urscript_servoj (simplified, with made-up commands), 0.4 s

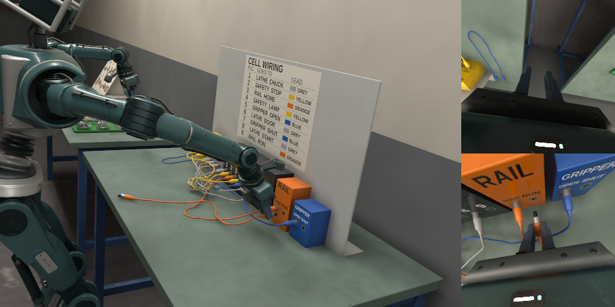R joints 96 66 -119 73 -84 40 7, 579 -499 59, 49 0 -87, 0 -100 0, 13. L joints 132 80 -125 116 88 -77 -145, 433 379 195, 32 -1 -95, 1 100 0, 28. Torso joints 412. Base. Camera -95 -1411 572, 48 83 -29, 88 -47 11
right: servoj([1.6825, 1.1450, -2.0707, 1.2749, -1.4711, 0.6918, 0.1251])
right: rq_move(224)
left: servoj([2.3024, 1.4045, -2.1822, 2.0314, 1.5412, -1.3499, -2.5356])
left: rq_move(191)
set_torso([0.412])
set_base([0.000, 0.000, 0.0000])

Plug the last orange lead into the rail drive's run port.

right: servoj([1.6706, 1.0724, -2.0848, 1.1698, -1.3924, 0.6775, 0.0850])
right: rq_move(255)
left: servoj([2.3011, 1.4056, -2.1834, 2.0329, 1.5391, -1.3479, -2.5348])
set_torso([0.413])
